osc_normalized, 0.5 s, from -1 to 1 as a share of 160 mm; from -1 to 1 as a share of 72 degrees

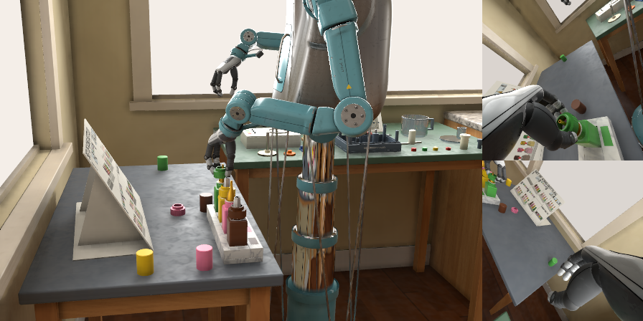R 299 -449 278, 0 0 -100, 87 50 0, 35, tips 16 22 124, 21 72 126, 4 72 125. L 290 179 151, -1 0 -100, -65 76 1, 34, tips 15 -21 124, 21 -70 125, 4 -71 125. Base. Camera 233 1664 588, 0 -96 -26, -100 -1 1

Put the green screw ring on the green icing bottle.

[0.000, 0.000, 0.000, 0.000, 0.000, 0.000, 0.27, 0.000, 0.000, 0.000, 0.000, 0.000, 0.000, 0.000, 0.000, 0.000, -0.013, 0.003, -0.054, 0.000, 0.000, 0.000, 0.59, 0.011, 0.001, 0.001, 0.000, 0.000, 0.000, 0.000, 0.000, 0.000, 0.000, 0.000, 0.000]
